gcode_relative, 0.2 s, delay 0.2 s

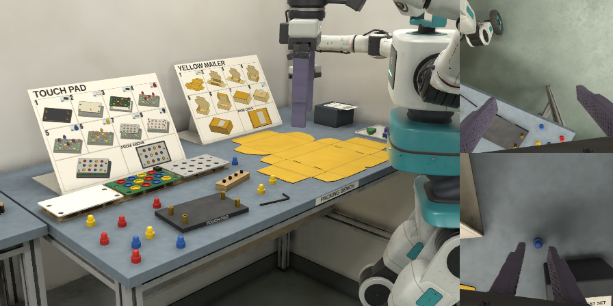R 425 -659 883, 0 0 -100, -74 -67 1, 36. L 333 499 1133, 0 0 -100, 0 100 0, 128. Base. Camera 254 1450 1354, 21 -93 -30, -98 -22 0

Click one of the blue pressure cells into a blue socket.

T1 G91 G1 X-0.4 Y-0.1 Z-4.1 A0.0 B0.0 C0.0 S39.2
